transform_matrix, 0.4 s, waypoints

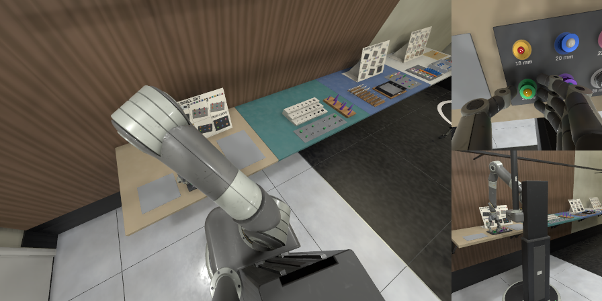R 417 224 43, 0 0 -100, 1 -100 0, 39, tips 0 -32 176, 30 28 178, 0 31 178, -30 28 178. Base. Camera 9 137 871, 55 -16 -82, -28 -96 0
matrix: 1.000 0.008 -0.002 0.417 0.008 -1.000 -0.002 0.224 -0.002 0.002 -1.000 0.043; gripper: 0.039; thumb: 0.000 -0.032 0.176; index: 0.030 0.028 0.178; middle: 0.000 0.031 0.178; ring: -0.030 0.028 0.178
base: 0.000 0.000 0.000

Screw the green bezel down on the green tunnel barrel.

matrix: 0.585 0.811 -0.006 0.417 0.811 -0.585 -0.002 0.224 -0.005 -0.004 -1.000 0.043; gripper: 0.038; thumb: 0.000 -0.031 0.176; index: 0.030 0.029 0.178; middle: 0.000 0.030 0.178; ring: -0.030 0.029 0.178
